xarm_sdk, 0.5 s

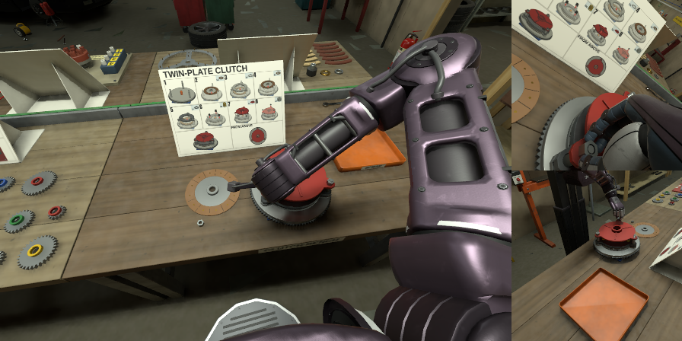R 415 -119 977, 0 0 -100, 94 -34 0, 11, tips 13 27 104, 20 52 105, 5 49 104, -8 33 53, -17 33 48. Base. Head -13 52. Camera 124 -19 1446, 60 -14 -79, -23 -97 0
arm.set_servo_cartesian([415.1, -118.9, 977.3, 180.0, -0.1, 69.9])
arm.set_gripper_position(117)
arm.move_thumb(13.2, 26.8, 104.2)
arm.move_index(20.0, 51.9, 105.5)
arm.move_middle(4.8, 49.2, 104.4)
arm.move_ring(-8.4, 33.5, 52.8)
arm.move_little(-17.5, 32.8, 47.9)
base.move(0.0, 0.0, 0.0)
head.move(-13.2, 52.0)

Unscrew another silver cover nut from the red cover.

arm.set_servo_cartesian([415.4, -118.9, 977.5, 180.0, -0.2, 70.9])
arm.set_gripper_position(0)
arm.move_thumb(14.1, 39.5, 100.3)
arm.move_index(18.9, 43.4, 102.4)
arm.move_middle(4.8, 44.4, 102.4)
arm.move_ring(-8.3, 33.4, 49.3)
arm.move_little(-17.1, 33.6, 44.3)
base.move(0.0, 0.1, 0.0)
